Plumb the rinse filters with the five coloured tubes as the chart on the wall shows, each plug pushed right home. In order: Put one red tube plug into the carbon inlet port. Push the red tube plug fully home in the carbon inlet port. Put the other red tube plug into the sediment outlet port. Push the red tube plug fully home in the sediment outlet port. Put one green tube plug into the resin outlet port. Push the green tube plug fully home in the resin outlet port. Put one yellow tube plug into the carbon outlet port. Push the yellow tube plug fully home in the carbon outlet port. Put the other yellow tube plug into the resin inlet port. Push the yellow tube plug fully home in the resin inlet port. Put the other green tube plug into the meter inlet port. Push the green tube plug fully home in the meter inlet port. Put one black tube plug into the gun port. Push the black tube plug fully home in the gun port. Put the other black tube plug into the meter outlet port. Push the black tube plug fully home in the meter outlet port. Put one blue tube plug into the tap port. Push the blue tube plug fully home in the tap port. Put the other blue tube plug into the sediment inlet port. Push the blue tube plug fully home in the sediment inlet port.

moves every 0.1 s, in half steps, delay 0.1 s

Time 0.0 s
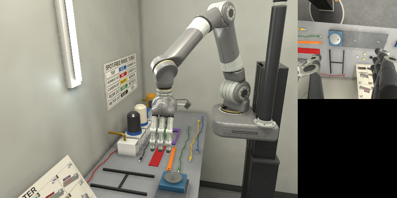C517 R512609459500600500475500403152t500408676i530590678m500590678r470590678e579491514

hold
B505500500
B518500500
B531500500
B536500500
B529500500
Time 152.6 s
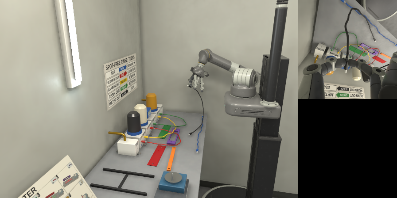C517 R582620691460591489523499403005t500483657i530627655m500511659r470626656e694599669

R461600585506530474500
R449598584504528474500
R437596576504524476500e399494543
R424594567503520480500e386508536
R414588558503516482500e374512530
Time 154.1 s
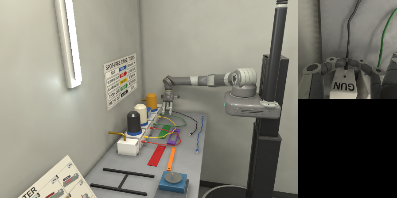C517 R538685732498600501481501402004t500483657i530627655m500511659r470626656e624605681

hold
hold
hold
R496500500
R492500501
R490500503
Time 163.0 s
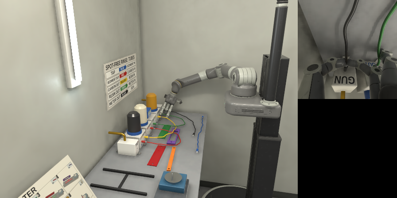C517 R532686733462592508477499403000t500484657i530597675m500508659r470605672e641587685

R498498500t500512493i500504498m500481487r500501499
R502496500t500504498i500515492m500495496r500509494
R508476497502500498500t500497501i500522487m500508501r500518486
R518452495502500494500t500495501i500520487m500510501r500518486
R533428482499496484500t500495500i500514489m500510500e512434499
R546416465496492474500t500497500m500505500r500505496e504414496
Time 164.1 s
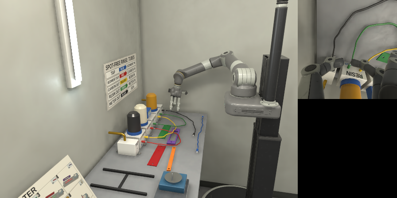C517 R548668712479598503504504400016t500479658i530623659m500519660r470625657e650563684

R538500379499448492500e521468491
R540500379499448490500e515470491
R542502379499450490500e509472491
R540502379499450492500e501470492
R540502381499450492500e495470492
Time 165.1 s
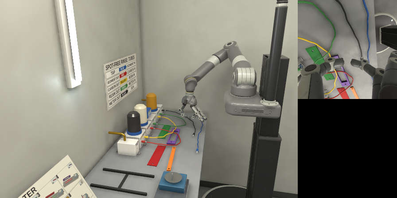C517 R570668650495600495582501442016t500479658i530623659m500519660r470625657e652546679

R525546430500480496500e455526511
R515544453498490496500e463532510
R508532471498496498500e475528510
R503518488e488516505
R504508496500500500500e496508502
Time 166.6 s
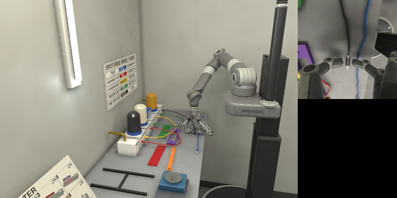C517 R578690629501600494594497465023t500476657i530623659m500523660r470625657e637561683

R500510500
hold
Rm500500501
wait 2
Rt500500501m500499502
hold
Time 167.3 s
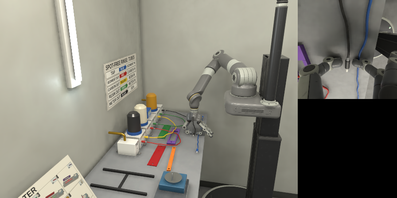C517 R578693629501600494594497465024t500475657i530623659m500523659r470625657e635563684

hold
hold
Rt500504500m500496500
Rt500505500m500495500
Rm500498500
Rt500504500m500500499
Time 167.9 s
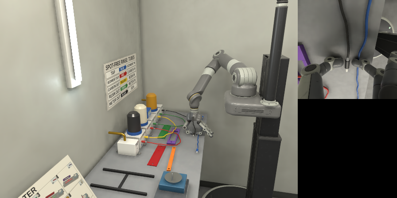C517 R578692629501600494594497465019t500479658i530623659m500521660r470625657e636563684

R498504502t500503500m500501500
Rt500503500
Rt500503500
Rt500503500
Rt500503500
hold
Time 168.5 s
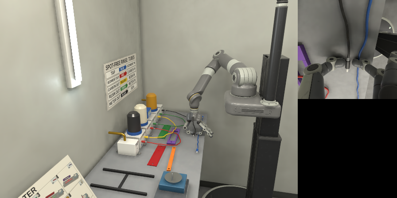C517 R578693629501600494594497465016t500483658i530623659m500522660r470625657e636563684

Rt500503500
hold
Rt500502500
Rt500503500
hold
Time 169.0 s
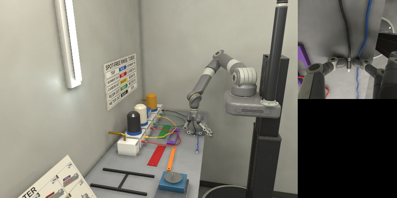C517 R578693629501600494594497465013t500486658i530623659m500522660r470625657e635563684

hold
Rt500503500
Rt500501499i500501499m500495499r500499501
R500502500t500506495i500498502m500485493r500494505
R500490500t500512491i500494505m500476487r500493506
R498478500t500513491i500491507m500475486r500492506
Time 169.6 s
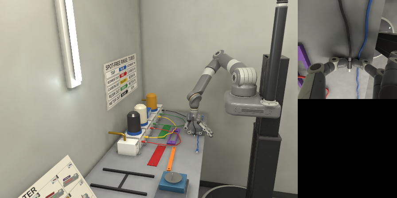C517 R578693629501600494594497465009t500489657i530623659m500522659r470624657e635563684

R500466500t500513491i500491507r500492506e512474495
R500460498i500494504r500492506e516472495
R500474500t500514491i500497502m500477487r500492505
R500492500r500492505
Rr500492505
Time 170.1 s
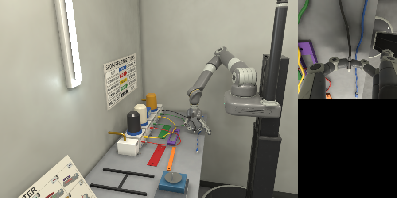C517 R578685629500600495594498465005t500490656i530607671m500519658r470611668e638557682

Rr500492505
Rt500513491i500506496r500508495
Rr500515490
Ri500506496r500515490
Ri500506496r500514489
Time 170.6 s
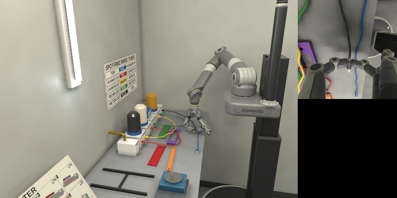C517 R578685629501600494594498465005t500490656i530609669m500519658r470611668e638557682

Ri500506496r500510491
Ri500506495
Ri500506495
Ri500509492
hold
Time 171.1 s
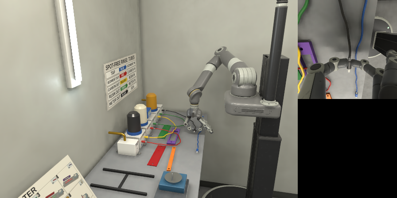C517 R578685629501600494594498465005t500490656i530616664m500519658r470625656e638557682

hold
R498472502500502500500
R494442506500506500500e525456488
R483420523500518502500e543452485
R469414540498534504500e553456484
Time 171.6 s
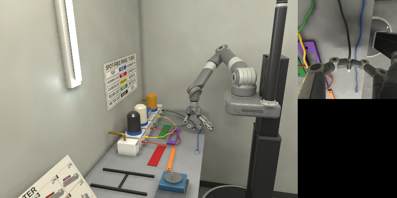C517 R577679629500600495593498463005t500490656i530624657m500519658r470626655e641552681

R457428551496546506500e547472489
R453446553496552506500e538492494
R450454555496554506500e528500498
R448460558496554506500e518504501
R442476558497554508500e502512506
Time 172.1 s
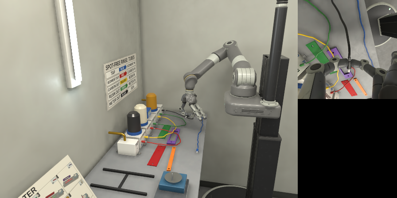C517 R566660642493600494569501428005t500490656i530624657m500519658r470626655e652545678

R434492556497554510500e491524509
R428508557499554510500e477534514
R422524559499554512500e467544516
R416538564499554512500e459552517
R414548564499552514500e453560515
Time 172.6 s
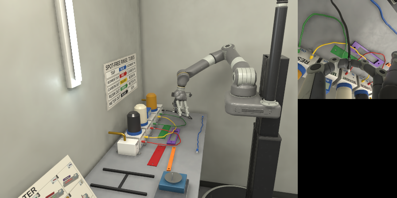C517 R547659658482598497523502403005t500490656i530624657m500519658r470626655e647553681

R416562558501546512500e447566514
R423574547501538510500e443572510
R440580530503522508500e450568505
R459576517e458558501
R471552510502500504500
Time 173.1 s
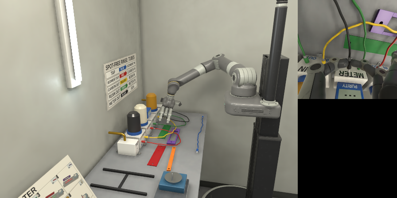C517 R526675672474597504485500401005t500490656i530624657m500519658r470626655e633571685

R474526508
R482508505
hold
hold
R500500500
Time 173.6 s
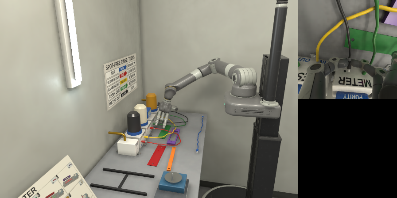C517 R519685674473596505484501401005t500490656i530624657m500519658r470626655e627577684

hold
hold
hold
R504500500499504492500
R506502504497508482500
R506500504495508478500
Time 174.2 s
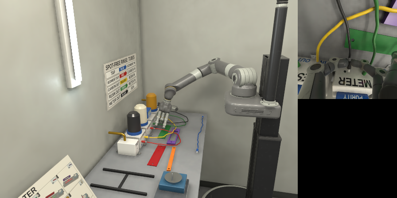C517 R519685674473596505484501401005t500490656i530624657m500519658r470626655e626576684

R508500505494508476500
R508498503497508480500e463496490
R504498502499506486500
hold
R500500500500500496500
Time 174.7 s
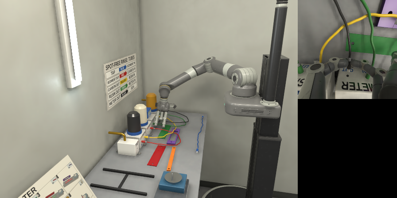C517 R522685675492600503477501403005t500490656i530624657m500519658r470626655e616574681

hold
hold
hold
hold
R496500502
R492498505
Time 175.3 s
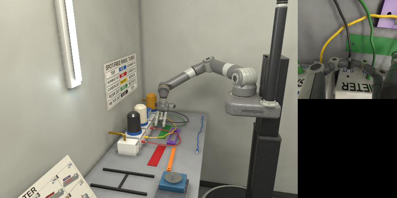C517 R522685675495600503476501403005t500490656i530624657m500519658r470626655e615574681

R490498505
R488500503
R488500503
R490500503
R492498503
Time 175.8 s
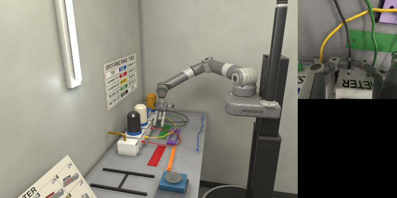C517 R519685676495600503477501403005t500490656i530624657m500519658r470626655e612574680

R492498505
R490498505500500504500
R490500503501500508500
R492500501503500514500
R490498501507500520500
